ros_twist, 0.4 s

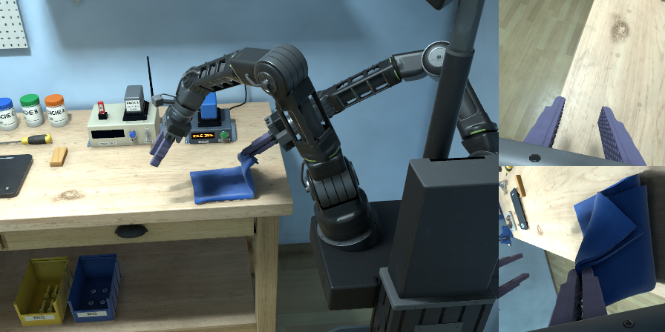R 363 379 129, -7 84 -54, 3 -54 -84, 5. L 323 647 159, -5 53 -85, 100 9 0, 44. Camera -946 477 994, 82 -6 -57, -8 -100 -1

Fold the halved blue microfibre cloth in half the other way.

right_twist: {linear: {x: -0.009, y: 0.162, z: -0.064}, angular: {x: -0.29, y: -0.04, z: 0.00}}
right_gripper: {position: 0.000}
left_twist: {linear: {x: 0.000, y: 0.001, z: -0.001}, angular: {x: 0.00, y: 0.00, z: 0.00}}
left_gripper: {position: 0.044}
